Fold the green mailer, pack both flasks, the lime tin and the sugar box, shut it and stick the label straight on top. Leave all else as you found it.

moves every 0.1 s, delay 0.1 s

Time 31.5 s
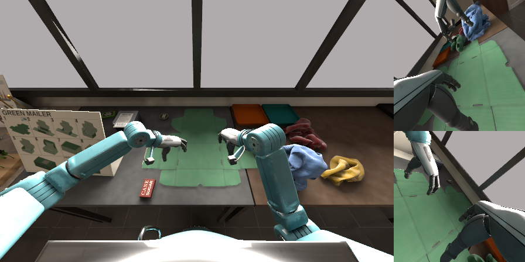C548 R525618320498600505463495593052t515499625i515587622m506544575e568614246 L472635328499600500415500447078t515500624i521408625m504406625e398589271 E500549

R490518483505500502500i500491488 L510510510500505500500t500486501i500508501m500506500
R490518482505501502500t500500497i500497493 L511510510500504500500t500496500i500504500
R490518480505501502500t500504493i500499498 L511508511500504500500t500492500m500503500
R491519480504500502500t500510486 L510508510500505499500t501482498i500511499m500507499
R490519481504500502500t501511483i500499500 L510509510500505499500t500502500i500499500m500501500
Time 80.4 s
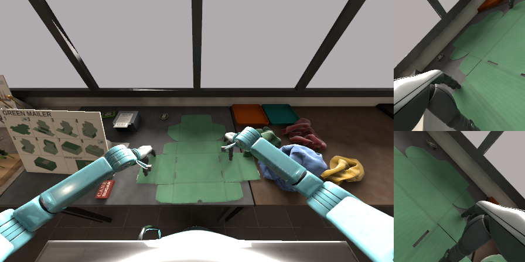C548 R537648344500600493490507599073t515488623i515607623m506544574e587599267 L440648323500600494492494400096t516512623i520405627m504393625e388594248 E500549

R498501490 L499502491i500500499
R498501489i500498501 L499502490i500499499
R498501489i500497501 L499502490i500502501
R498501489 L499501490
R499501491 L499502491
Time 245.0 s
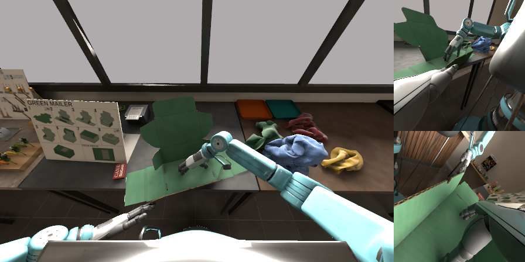C548 R494649315496600508403498475096t515489622i521606624m504607625e572599275 L448644252566566464459491409030t556396574i527357597m504347602e365561218 E500549

Rm501494502 L498499516497498498500
Rm501494503 L498498516496499498500
L498496516495500497500
L499495516494500496500
L499495516494500496500
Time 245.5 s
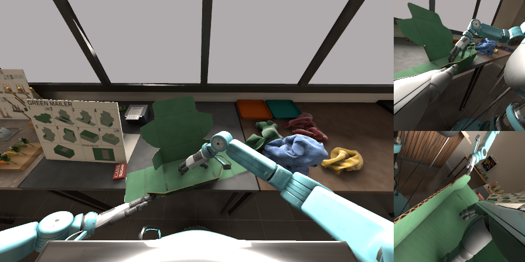C548 R494649315495600508403498475096t515489622i521606624m504607626e572599275 L448642260569560461460487409029t556396574i527357597m504348603e365563223 E500549

L502495516494500496500
L504494515493499496500
L506493514492499495500m500497497
L508494513491499495500
L509495512492500496500m501496496
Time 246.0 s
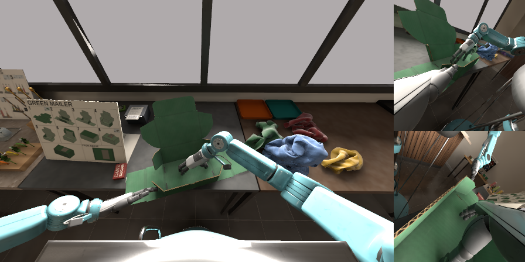C548 R494649315495600508403498475096t515489622i521606624m504607626e572599275 L450639267574549454459478411029t556396574i527357597m504348603e366568227 E500549

Rm502494501 L510495511492500496500
L510494511492501496500i500499500m501498497
L511494510493501497500i500499500
L511494510493502497500m500501501
Rm501493502 L512495510493503497500m500502502
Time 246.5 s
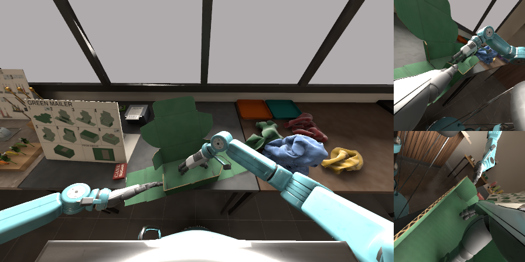C548 R494649315496600508403498475096t515489622i521606624m504607625e572599275 L454636272576538448457469415031t556396574i526356597m505345600e368572231 E500549

L512495510494504497500i501499499
L512496509495505498500
L508498506i501499498
L504500502499501500500
Li500500499
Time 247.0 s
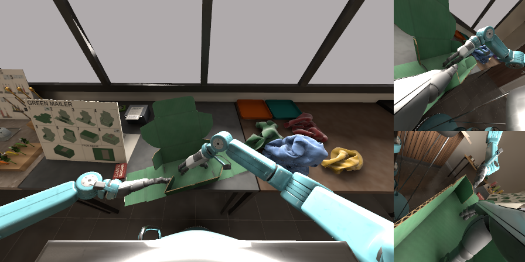C548 R494649315496600508403498475096t515489622i521606624m504607625e572599275 L460633276574529440451463421030t556396574i527356596m504347602e372578236 E500549

Li500501501m500500501
hold
L500500501m500500501
Lm500499499
Lm500500499
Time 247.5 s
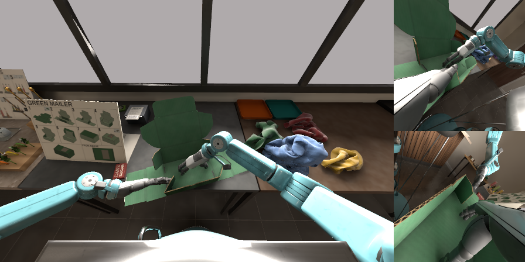C548 R494649315496600508403498475096t515489622i521606624m504607625e572599275 L460633276574529440451463421030t556396574i527357597m504346602e372578236 E500549

hold
hold
Lm500501500
Rm502492502 Lm500501501
Lm500501502
